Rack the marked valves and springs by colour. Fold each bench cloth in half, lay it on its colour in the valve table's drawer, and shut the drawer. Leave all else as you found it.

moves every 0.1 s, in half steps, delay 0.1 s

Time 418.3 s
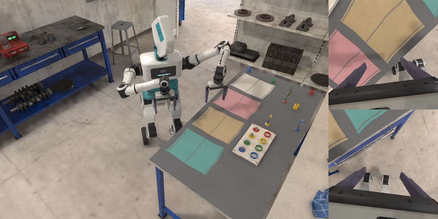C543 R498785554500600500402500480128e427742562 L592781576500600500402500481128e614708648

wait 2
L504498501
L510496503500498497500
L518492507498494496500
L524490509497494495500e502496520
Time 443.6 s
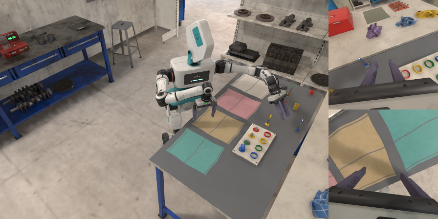C543 R565785534500600500403500474128e494742538 L703767514542572445420500440040e685746621

L595504540497486497500
L586510538500488497500
L571512530498490499500
L543522517
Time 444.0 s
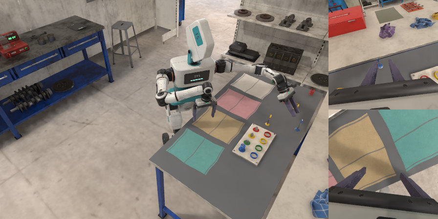C543 R565785534500600500403500474128e494741538 L722769522547571448426500433040e687748628

L513528506500498500500
L500520500501498498500
L498508499
hold
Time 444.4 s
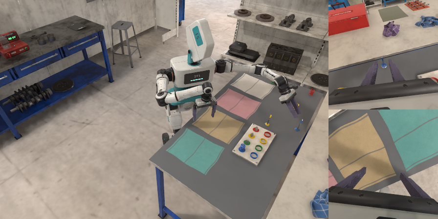C543 R565785534500600500403500474128e494741538 L724773523548571448427501432040e688749629

hold
L505508494500500500497
L513518487500500500504
L518526481
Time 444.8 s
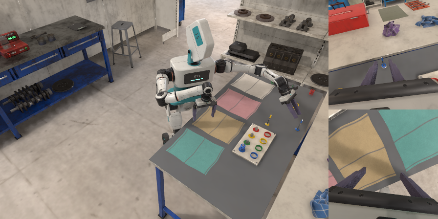C543 R565785534500600500403500474128e494741538 L725775521548571449427501432040e687750628

L521530478500500500492
L519534477500500500495
L521534478498500499495
L518528481
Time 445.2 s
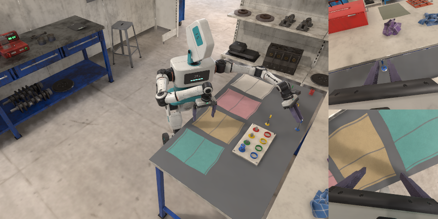C543 R565785534500600500403500474128e494741538 L729782516548571449427501432027e686752624

L514520486
L506510492
hold
hold
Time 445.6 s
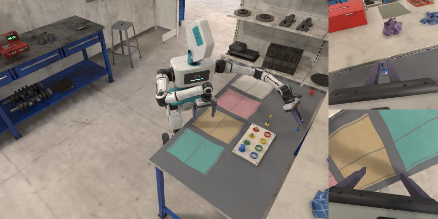C543 R565785534500600500403500474128e494741538 L731785515549571448427501432027e685753622

hold
hold
L500500500500500500492
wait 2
L500500500500500500492
hold
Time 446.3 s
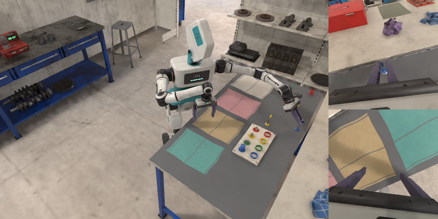C543 R565785534500600500403500474128e494741538 L731785515549570448427501432011e686753622

L500500500500500500495
hold
L500500500500500500497
hold
